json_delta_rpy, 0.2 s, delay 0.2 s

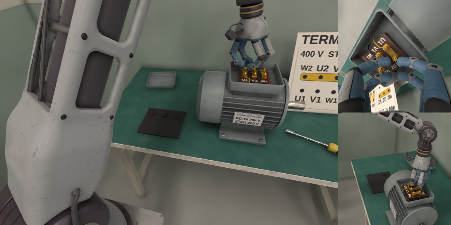R 847 -314 233, -9 -19 -98, 69 70 -20, 12, tips 19 -14 131, 18 13 130, -18 14 131, -18 -13 130. Base. Camera 275 -215 535, 70 23 -68, 25 -96 -7

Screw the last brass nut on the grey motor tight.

{"arm": {"position": {"x": 1.0, "y": 6.4, "z": 0.5}, "rotation": {"roll": -0.1, "pitch": -0.5, "yaw": 20.8}, "grip": 0.10}}
